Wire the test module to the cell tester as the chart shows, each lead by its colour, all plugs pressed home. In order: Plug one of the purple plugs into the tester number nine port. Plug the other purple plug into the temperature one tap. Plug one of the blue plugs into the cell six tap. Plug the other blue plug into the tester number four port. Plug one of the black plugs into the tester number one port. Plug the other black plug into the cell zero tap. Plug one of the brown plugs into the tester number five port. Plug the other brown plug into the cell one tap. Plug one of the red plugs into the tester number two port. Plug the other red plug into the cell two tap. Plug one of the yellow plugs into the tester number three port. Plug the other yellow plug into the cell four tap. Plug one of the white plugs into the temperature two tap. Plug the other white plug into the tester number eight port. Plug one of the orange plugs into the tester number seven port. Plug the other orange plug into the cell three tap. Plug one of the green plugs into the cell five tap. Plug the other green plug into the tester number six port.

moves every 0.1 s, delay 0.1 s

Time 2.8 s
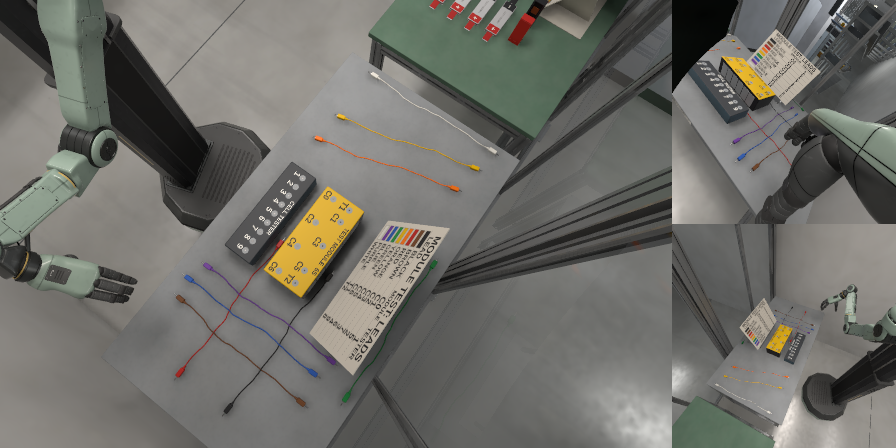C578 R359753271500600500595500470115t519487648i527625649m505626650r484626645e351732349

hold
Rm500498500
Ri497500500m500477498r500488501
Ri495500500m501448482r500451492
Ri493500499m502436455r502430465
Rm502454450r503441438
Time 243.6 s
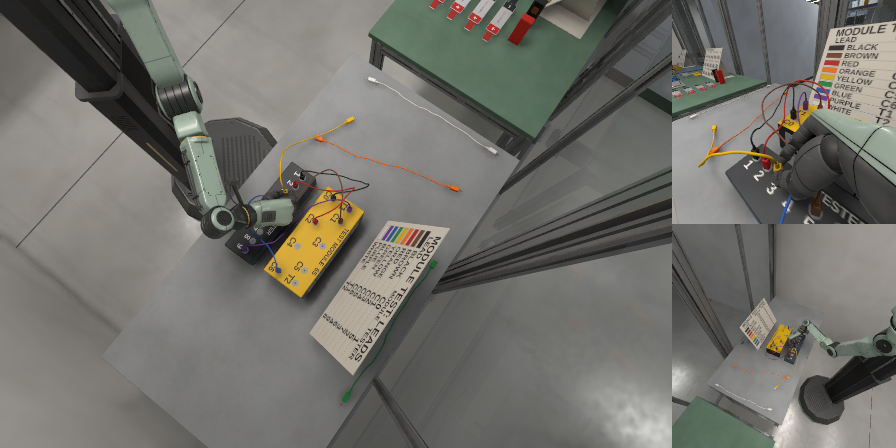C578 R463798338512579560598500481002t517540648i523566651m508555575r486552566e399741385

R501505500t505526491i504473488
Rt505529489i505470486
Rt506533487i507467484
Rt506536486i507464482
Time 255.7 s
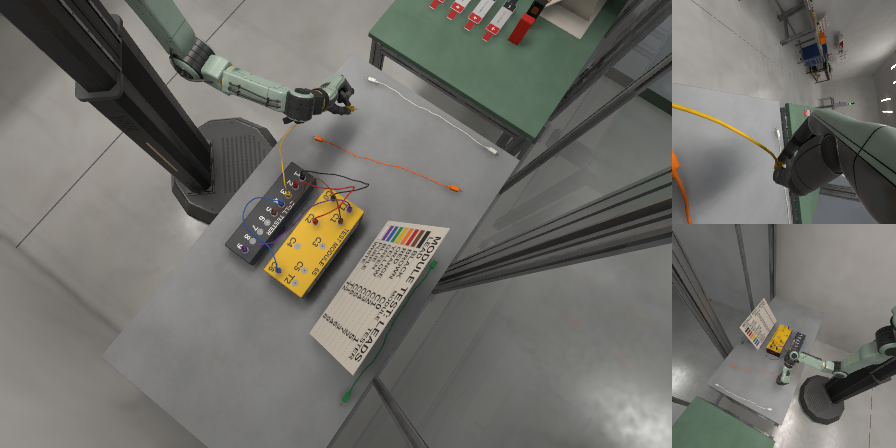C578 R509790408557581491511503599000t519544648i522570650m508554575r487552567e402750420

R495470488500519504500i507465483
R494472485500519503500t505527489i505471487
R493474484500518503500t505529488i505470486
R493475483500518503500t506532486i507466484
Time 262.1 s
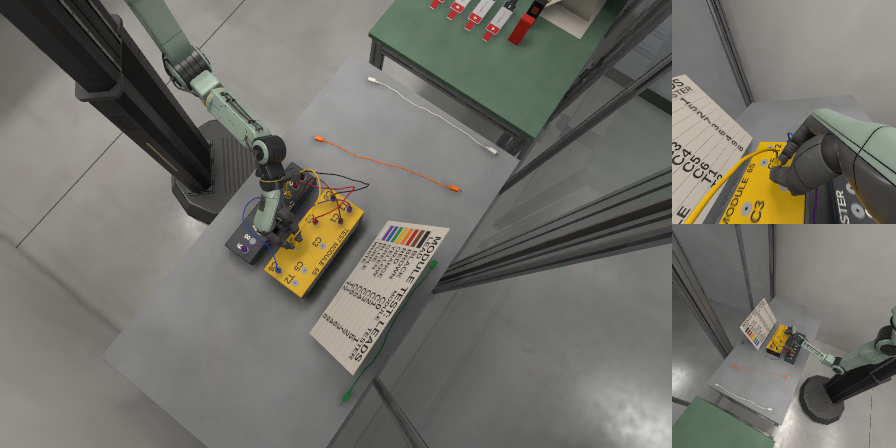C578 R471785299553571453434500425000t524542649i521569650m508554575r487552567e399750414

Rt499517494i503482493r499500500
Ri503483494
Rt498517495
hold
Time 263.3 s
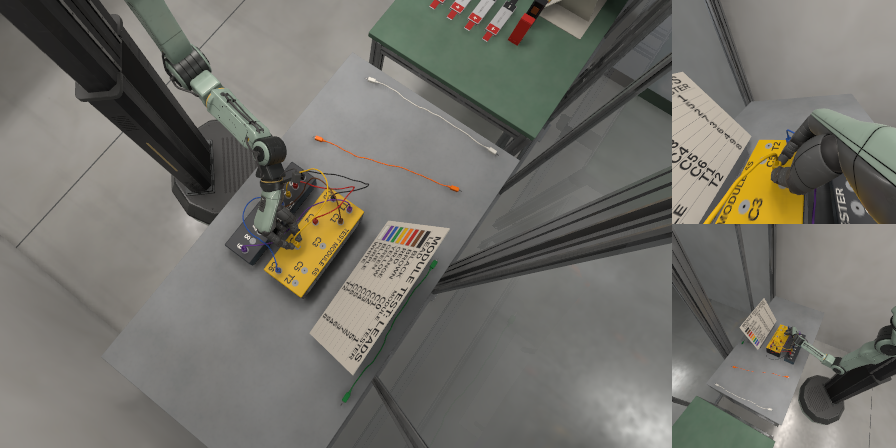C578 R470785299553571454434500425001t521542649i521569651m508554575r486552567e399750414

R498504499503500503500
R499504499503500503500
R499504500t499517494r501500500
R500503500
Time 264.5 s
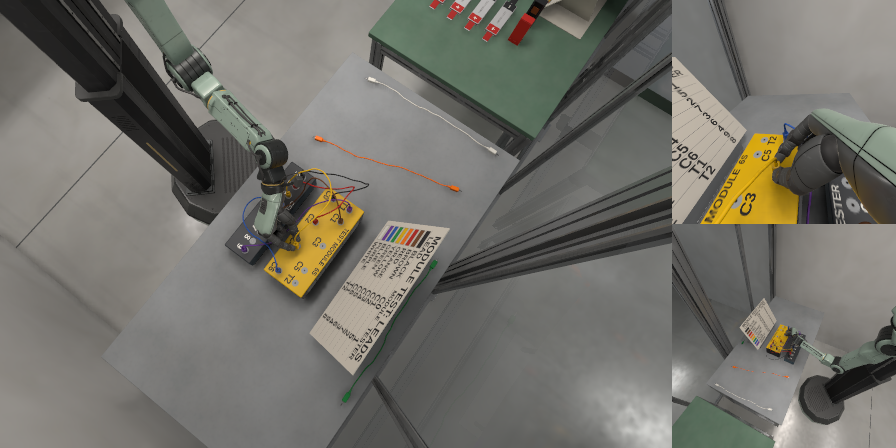C578 R470790300550575457434500425000t517545648i533566650m508554575r486552567e400749412

Rt510515495i493484492m500500499
Rt517518495i499483493
Rt518522493i499480491
Rt517528489i501477489m500500501
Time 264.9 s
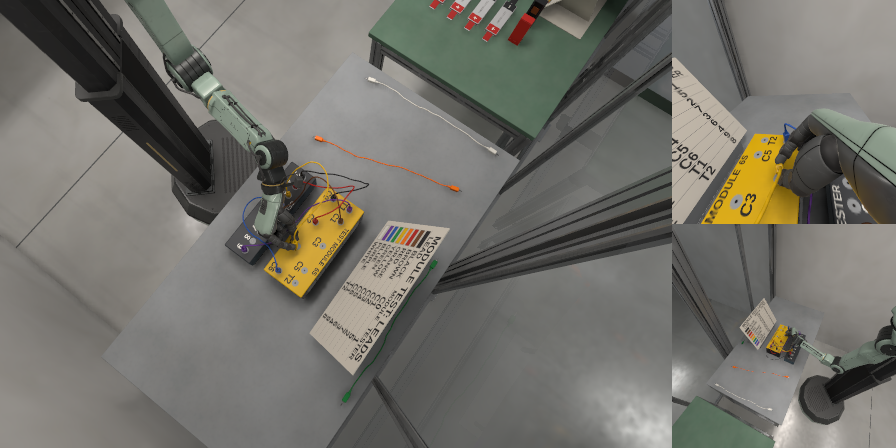C578 R470789299550575456434500425000t513541648i522566649m509554575r486552567e400749412

Rt516534486i505474488
R501503501t514536484i506473487
Rt513539482i506469485
R501501501t513539482
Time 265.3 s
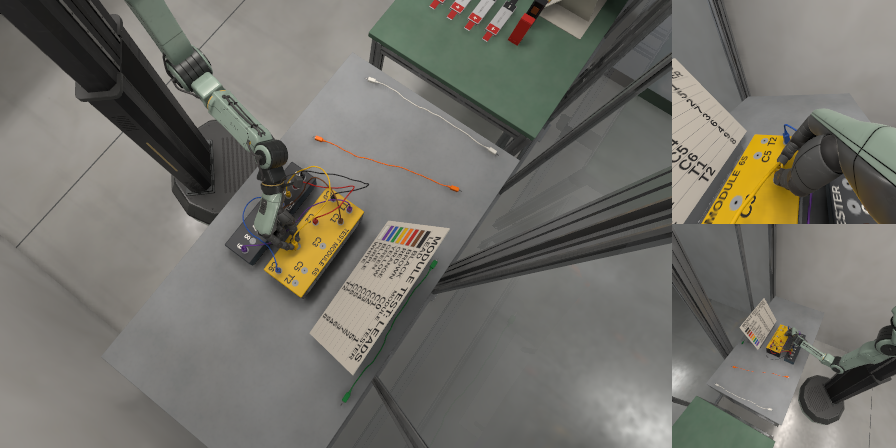C578 R469789299550575456434500425000t516542649i522567650m509554576r486552567e400749412

R500496500t513537483
R499494499i506468484
Rt513530488i505472487
R500498500t512523492i503478491m500500498r500501499
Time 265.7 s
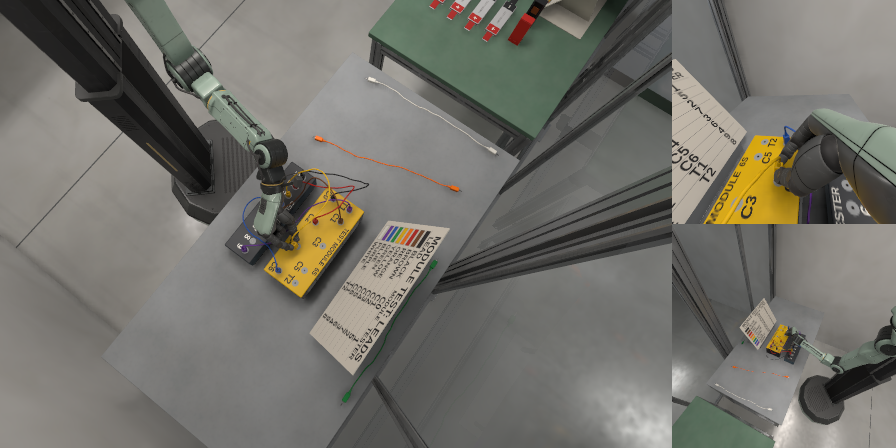C578 R469788299550575457434500425000t517543648i521569650m509554576r486552567e400749412

Rt511517494i503485494
Rt507517494m500500499
Rt502517494m500500501r500499501
hold
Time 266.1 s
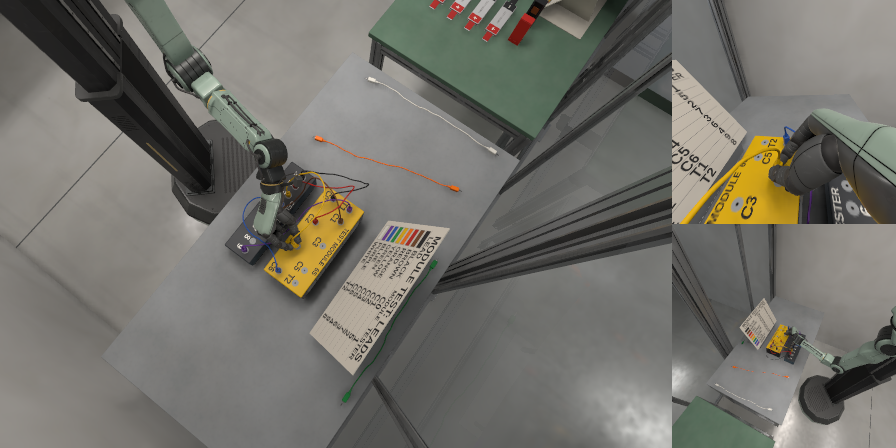C578 R469788299550575457434500425000t526543648i522570650m509554574r487553566e400749412

Rt498516495i502483494
hold
hold
hold
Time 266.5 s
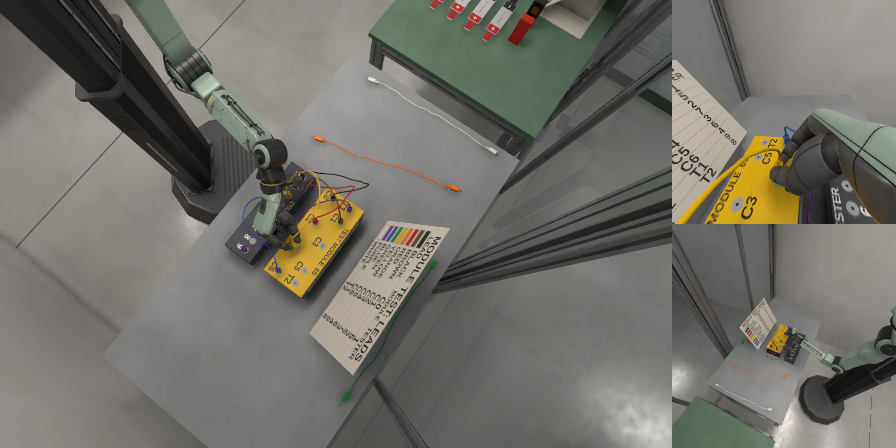C578 R469788299550575457434500425000t524543649i521570650m509554575r487552567e400749412

hold
hold
Rt498516495
hold
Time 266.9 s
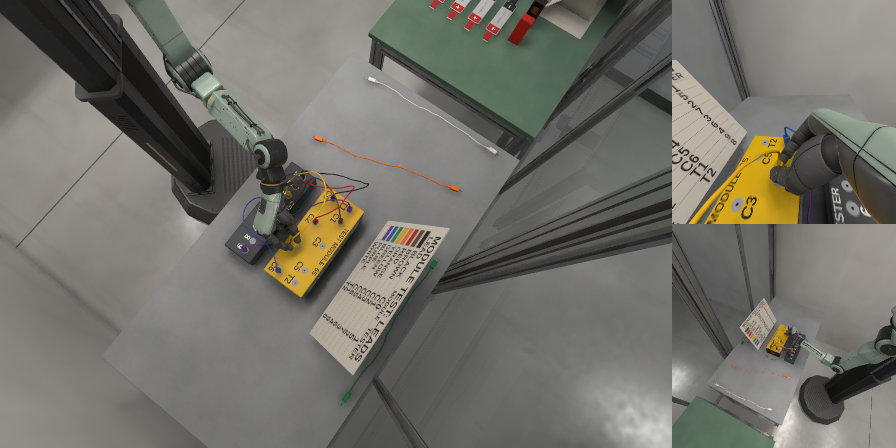C578 R469788299550575457434500425000t524543649i521570650m509554575r487552567e400749412

hold
hold
hold
hold
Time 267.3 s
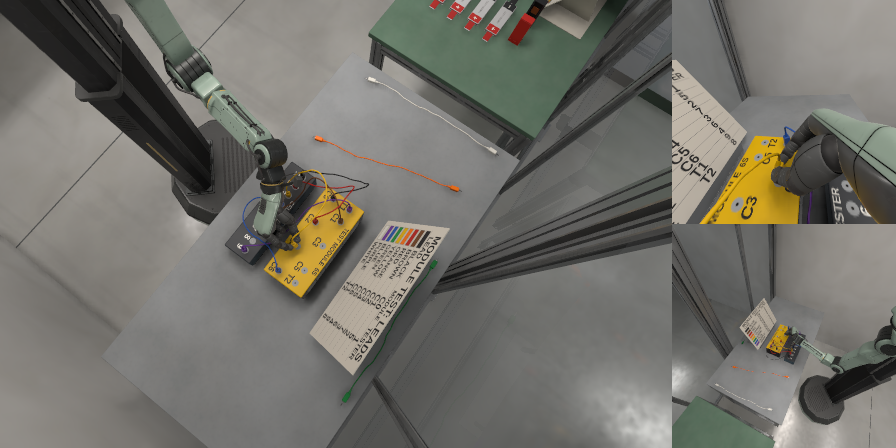C578 R469788299550575457434500425000t522543649i521570650m509554575r487552567e400749412

hold
hold
hold
hold
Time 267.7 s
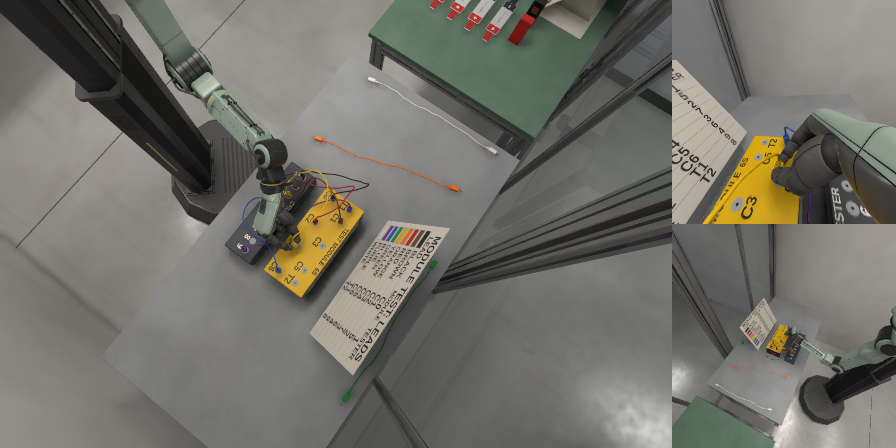C578 R469788299550575457434500425000t522543649i521570650m509554575r487552567e400749412

hold
Rt499516495i503482494
R501500500502500502500
R503500499503500504500
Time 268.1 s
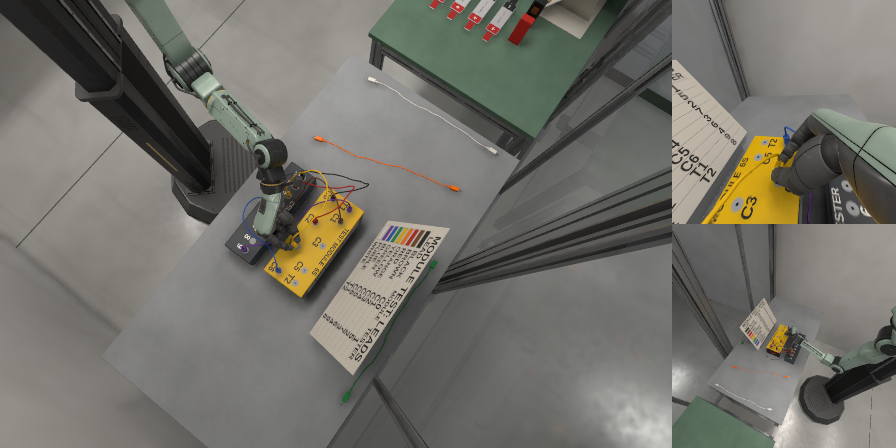C578 R469788299549576457434500425001t521542649i521570650m509554575r487552567e400749412

R503499498503500504500
R502500499503500504500
R501501500
R500501500
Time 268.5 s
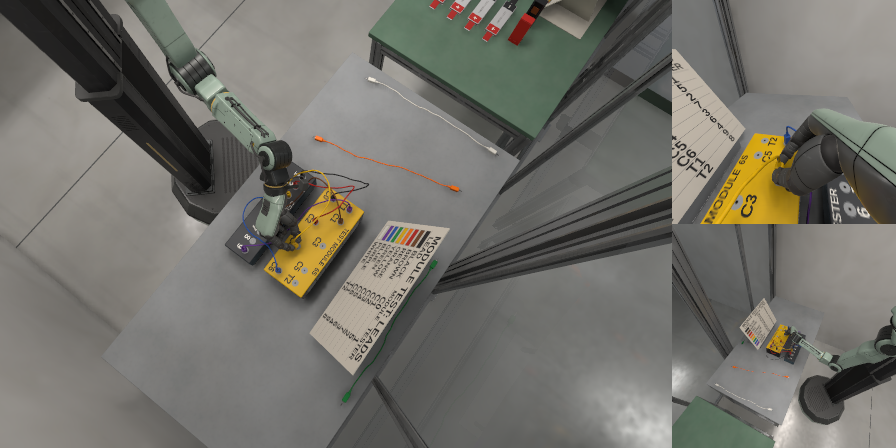C578 R470788299545580460434500425001t520542649i521569650m509554575r487552567e403748409

R500503500
R500504500
R500505500
R500507501t502521493i504479492
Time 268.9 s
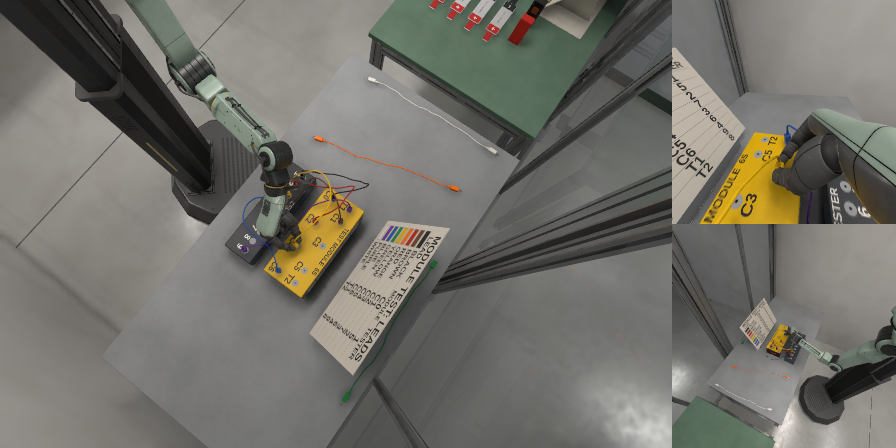C578 R470789299545580460434500425001t520542649i521569650m509554575r487552567e403748409

Rt502524491i505476490
Rt502528489i505472488
Rt502530487i501469485
Rt507533485i499467483
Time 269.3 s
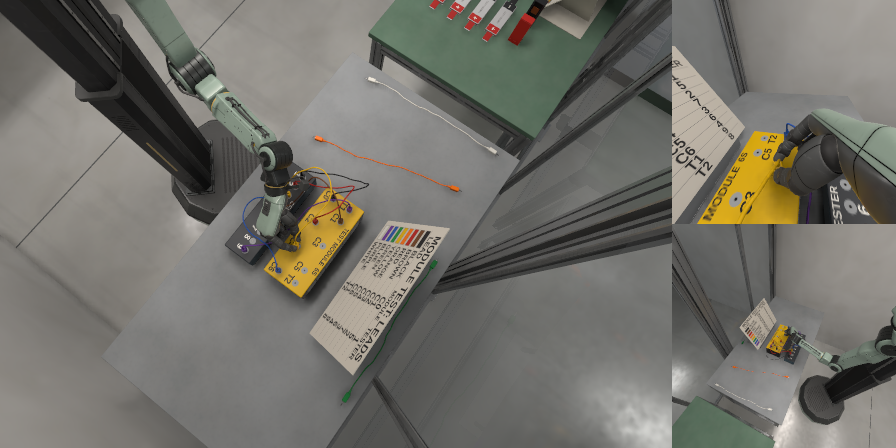C578 R471789299545580460434500425000t516544648i526568650m509554575r487552567e403748409

Rt511535484i504466482
hold
R500503501
R500500501
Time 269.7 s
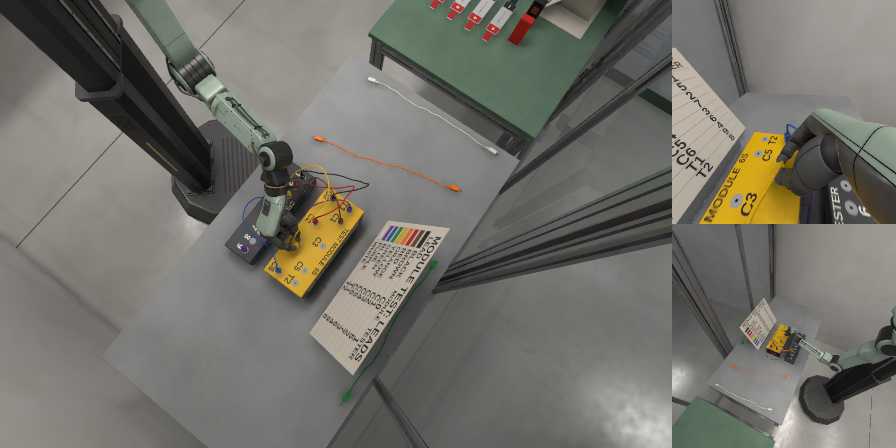C578 R471789299545580460434500425000t515543648i523568650m509554575r487552567e403748409

R500498500
R500496500t513535484i506467483
Rt512531487i504471486
Rt512524491i503478491m500500499r500501499
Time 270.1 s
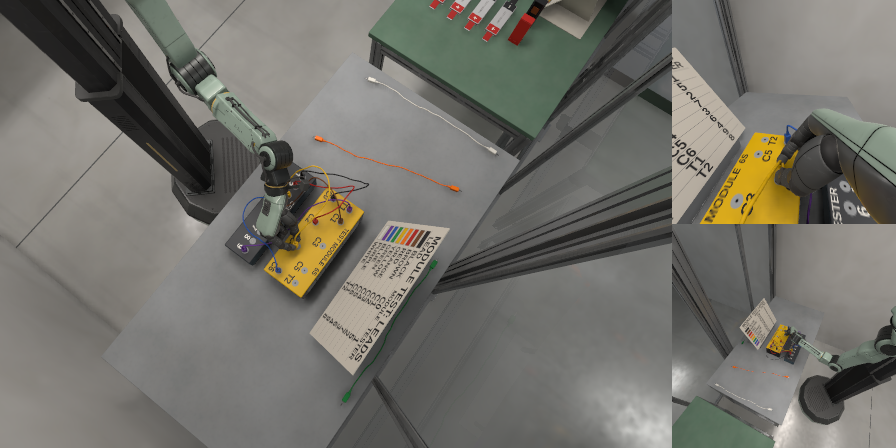C578 R471788299545580460434500425000t515543648i522568650m509554575r487552567e403748409

R500499500t510518495i502485495
Rt508518494
Rt504518494m500500501
hold
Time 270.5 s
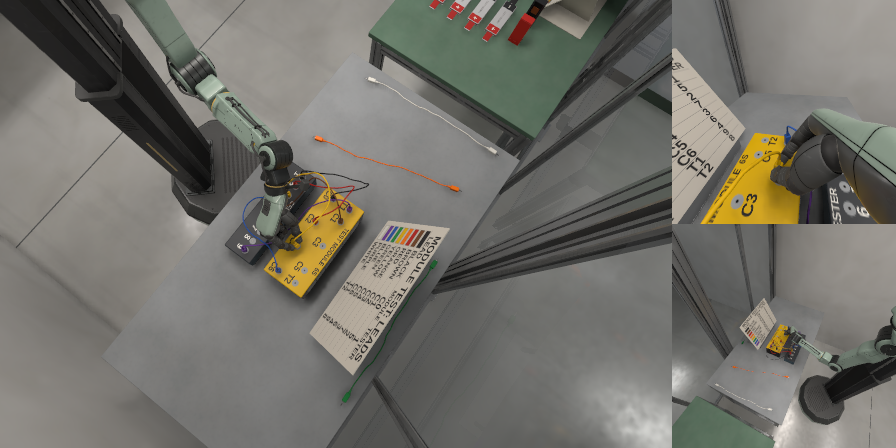C578 R471788299545580460434500425000t523542649i521570651m509554574r486553566e403748409

hold
Rt501517494r500499501
hold
hold
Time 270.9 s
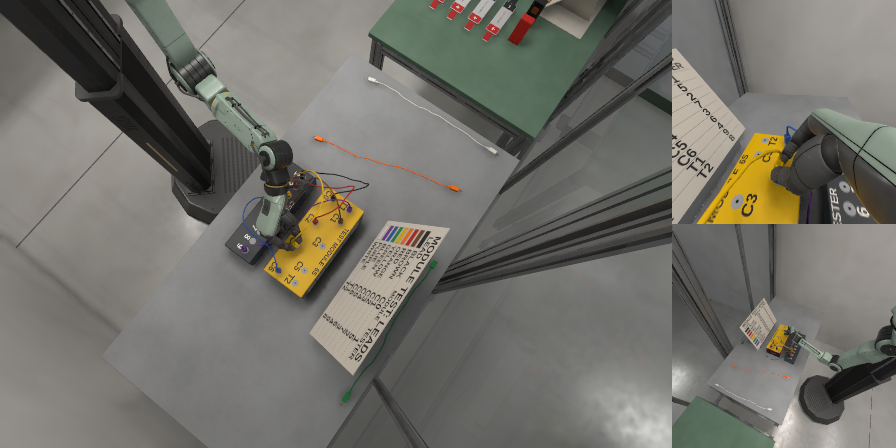C578 R471788299545580460434500425000t522543649i521570651m509554575r487552567e403748409

R498501501
R496502502
hold
Rt501516494i503482493
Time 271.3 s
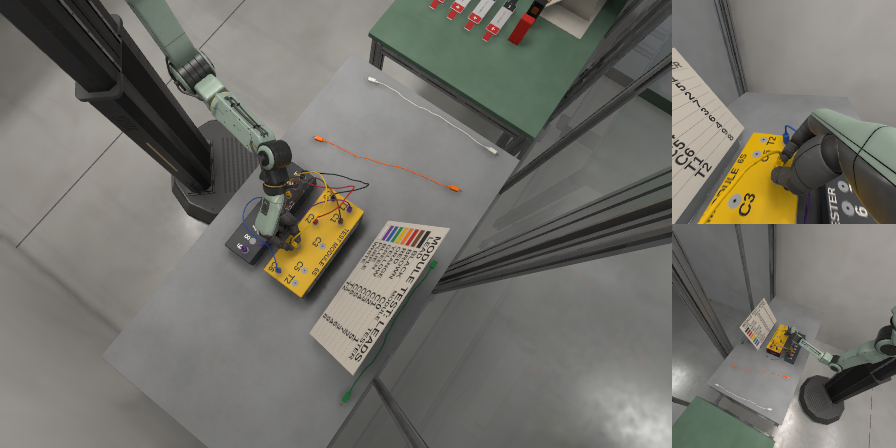C578 R470788299545580460434500425000t522543649i521570651m509554575r487552567e403749410

R500501500
hold
R500500500
hold
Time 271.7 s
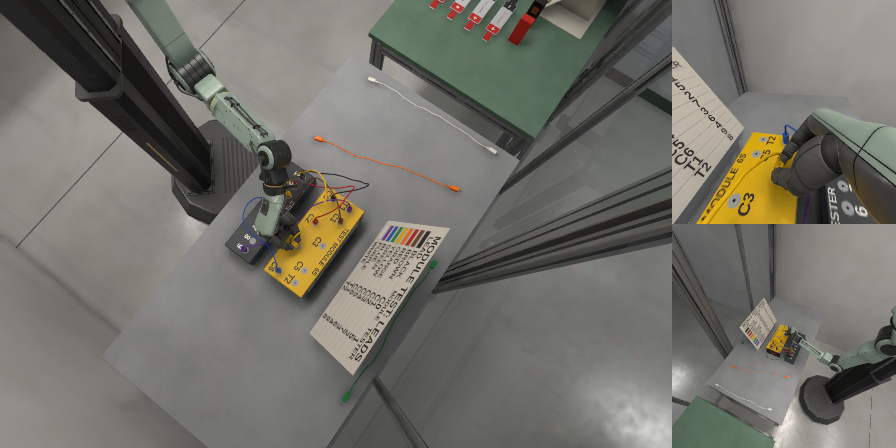C578 R470788299545580460434500425001t521542649i522569650m509554575r487552567e403749410

hold
Rt501518494i503484494
hold
hold
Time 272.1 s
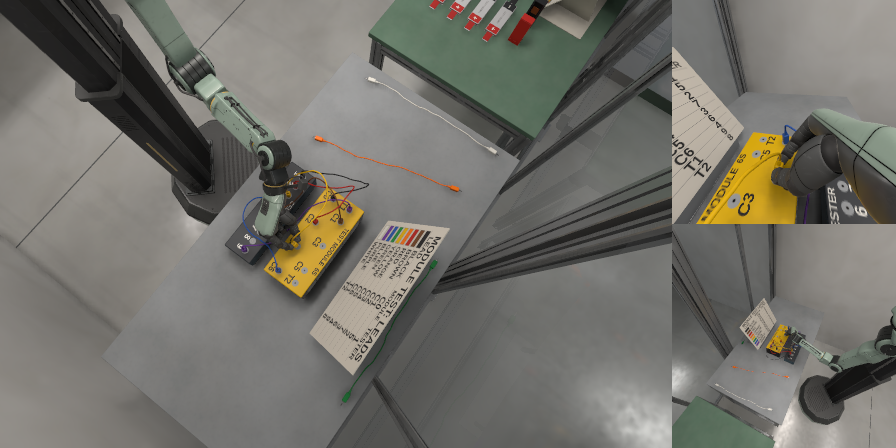C578 R470788299545580460434500425001t521542648i522569650m509554575r487552567e403749410

hold
R501501500
hold
R500502500
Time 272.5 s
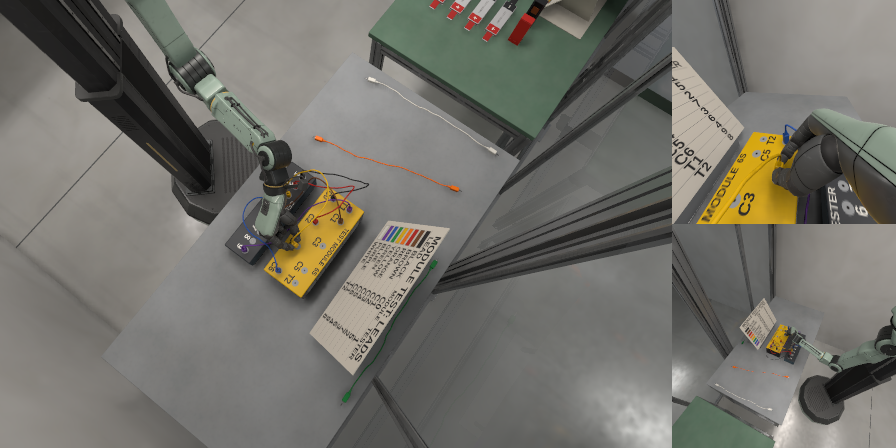C578 R470789299545580460434500425001t520542648i522569650m509554575r487552567e403749410

R500503500
R500503500
hold
hold
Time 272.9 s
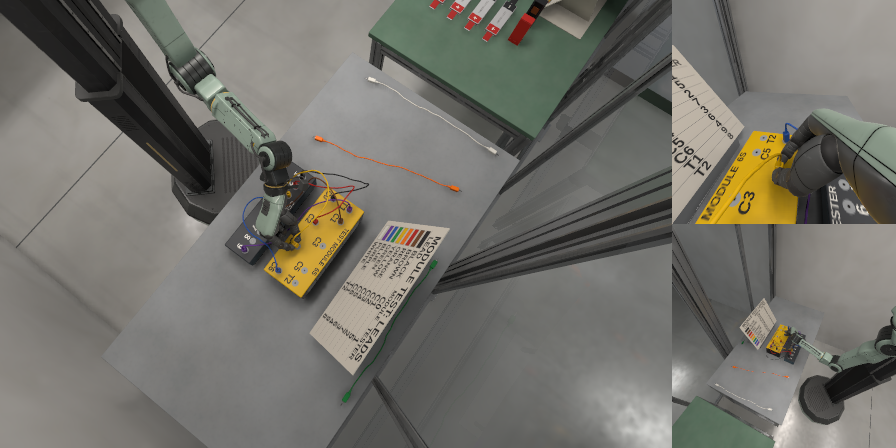C578 R470790299545580460434500425001t520542648i522569650m509554575r487552567e403749410

R501501498503500502500
R502501498505500505500
R503501498505500505500t502517495
R503501499504500504500t502519494i503481493
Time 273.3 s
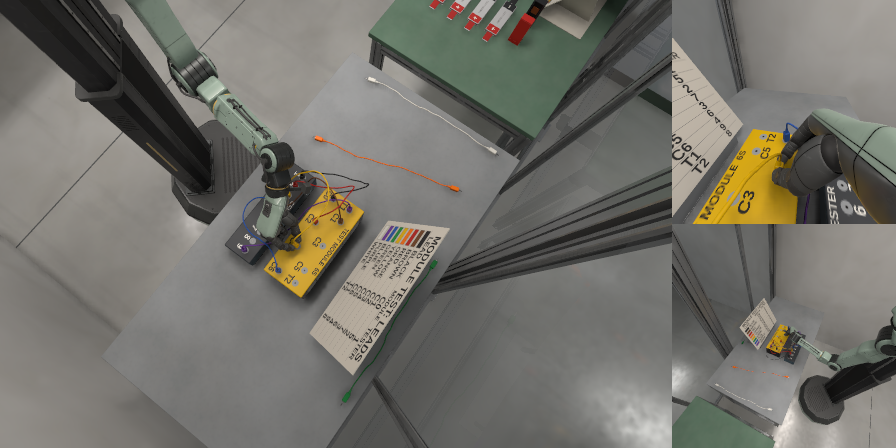C578 R471790299541584465434501425001t520542648i522569650m509554575r487552567e406747407

R501501500502500503500t502523492i503478491
Rt503526490i504475489
Rt503529488i505472487
Rt504533486i506468485
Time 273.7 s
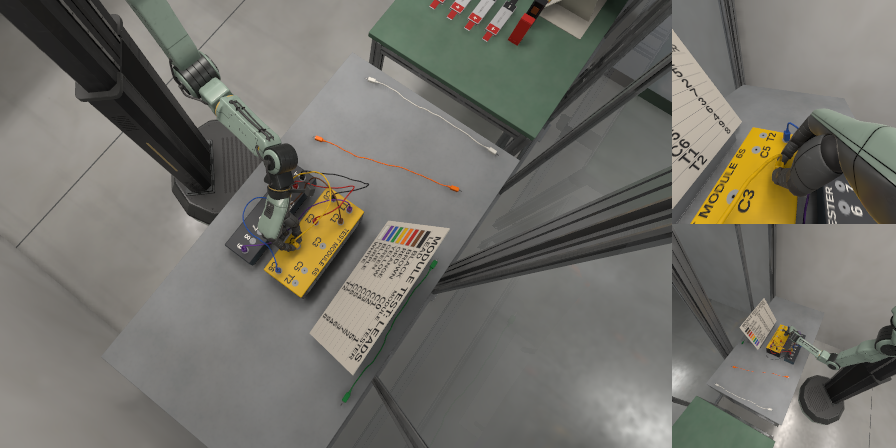C578 R471790299539586466434500425000t520542648i522569650m509554575r487552567e407747406

R501502500t505536484i507465483
R501506500
R501510501
R501509501
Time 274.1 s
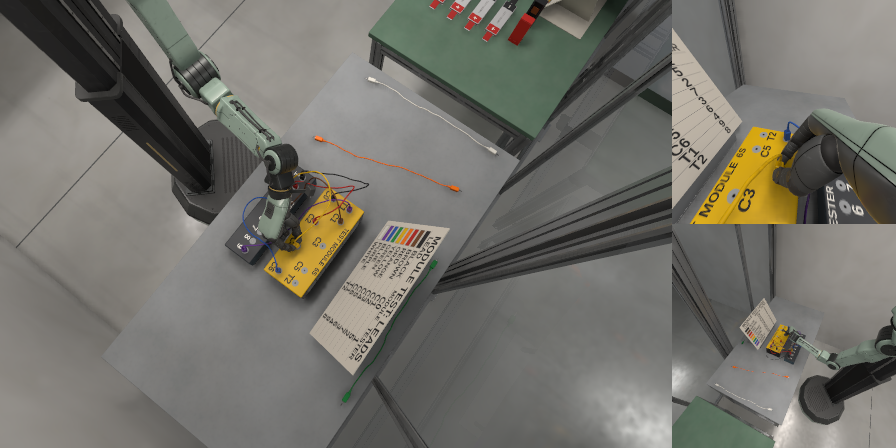C578 R471791299539586466434500425000t519543648i522569650m509554575r487552567e407747406

R501506501
hold
hold
R502509501
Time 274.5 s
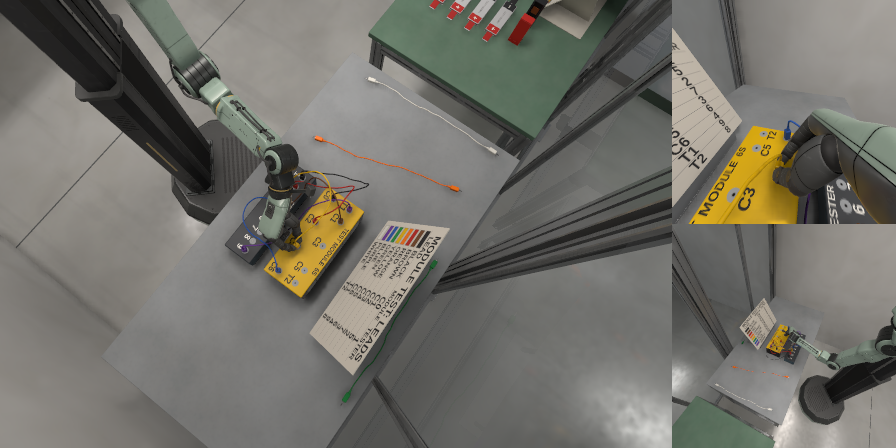C578 R471791299539586466434500425000t519543648i522569650m509554575r487552567e407747406

R503512502
R503514502
R503514501
hold
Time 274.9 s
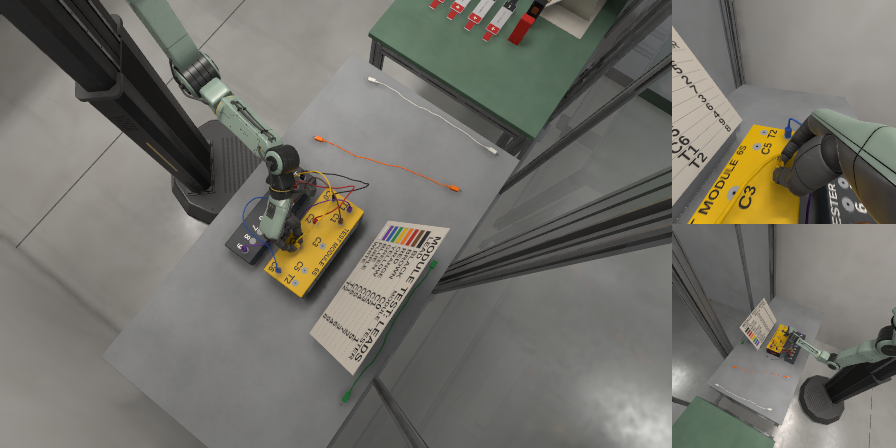C578 R471792299539585465434500425000t519543648i522569650m509554575r487552567e407747406

hold
R502508501
R501504501
R500500500
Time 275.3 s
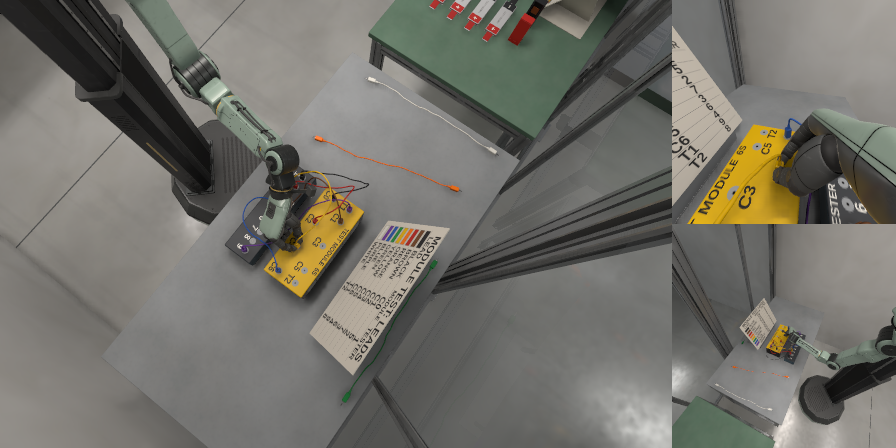C578 R471792299539586466434500425000t519543648i521569650m509554575r487552567e407747406

R499497500
R499496500
Rt504532487i506468485
Rt505535484i507465482
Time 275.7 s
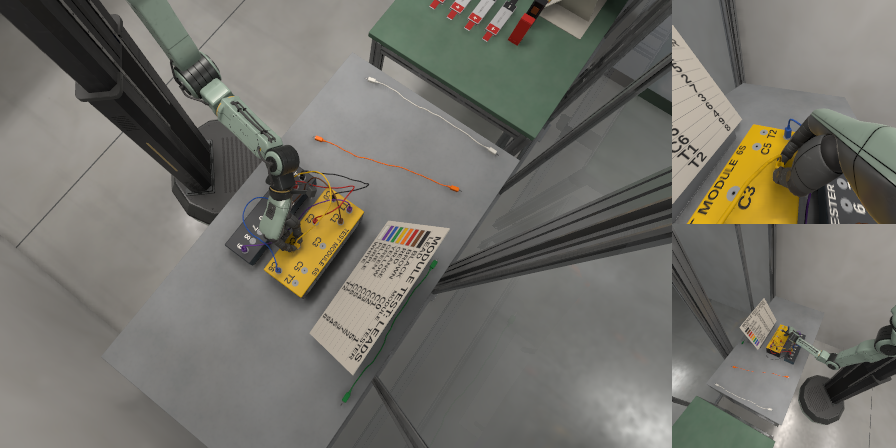C578 R471792299538586467434500425000t519543648i522569650m509554575r487552567e407747406

hold
hold
R499500500t504522492i504478491
R499502500t501504499i500496499
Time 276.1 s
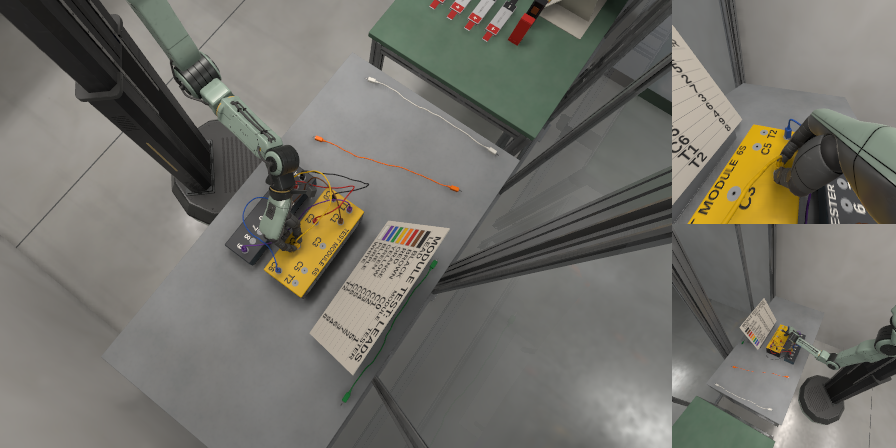C578 R471792299539586466434500425000t517543648i523569650m509554575r487552567e407747406

Rt500499500i499500500
R499501501t500499500i499501500
R498496502
R496489504t501500500i500501500
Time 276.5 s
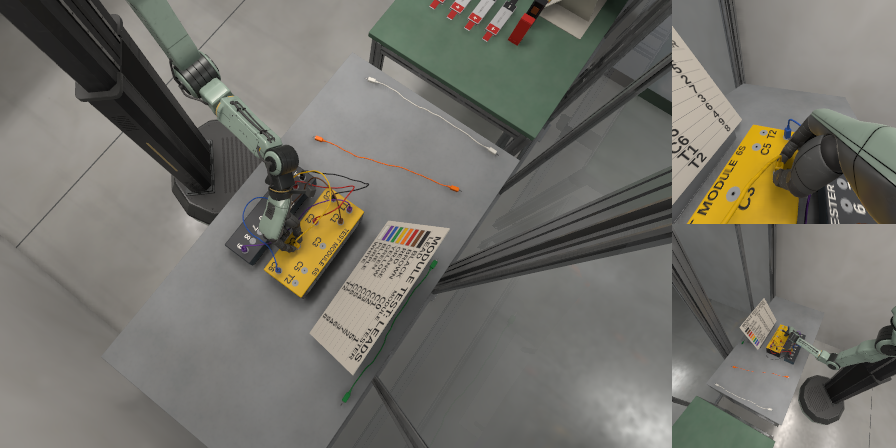C578 R471792299539586466434500425003t518541649i522571651m509554575r487552567e407747406

R494482505t500497499i499503499
R493481506t501492500i498508499m500500502r500498505
R495484505t501494500i499506499m500498508r500497508
R497489503m500499506r500498509
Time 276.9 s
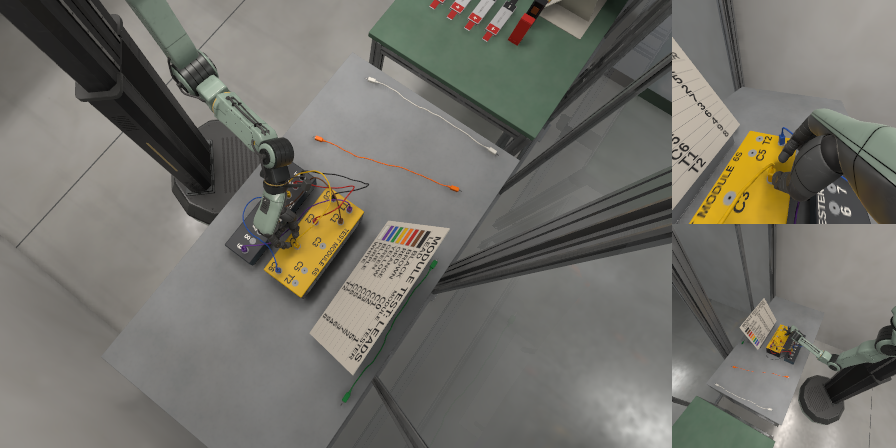C578 R468783301539586466434500425012t518535648i521577650m509554578r487550572e405748408

R499495501m499499508r500499507
Rm499501505
Rr500500502
Rm500500503r500500501
